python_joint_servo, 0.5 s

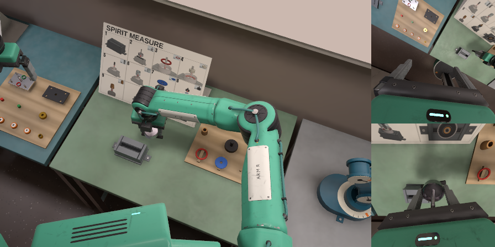R joints 83 5 -110 74 -92 68 -101, 606 52 114, 0 1 -100, -16 -99 -1, 54. L joints 103 61 -89 91 97 -101 31, 604 419 434, 1 -1 -100, 0 -100 1, 110. Torso joints 809. Base. Camera 30 -101 1326, 45 2 -89, 6 -100 0
right.servo_j([1.443, 0.090, -1.915, 1.288, -1.601, 1.187, -1.758])
right.gripper.move(0.054)
left.servo_j([1.796, 1.062, -1.558, 1.593, 1.686, -1.764, 0.542])
left.gripper.move(0.110)
torso.move(0.809)
base.move(0.000, 0.000, 0.000)

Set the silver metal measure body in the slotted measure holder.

right.servo_j([1.420, -0.054, -1.913, 1.247, -1.611, 1.198, -1.478])
right.gripper.move(0.045)
left.servo_j([1.796, 1.060, -1.558, 1.594, 1.686, -1.765, 0.545])
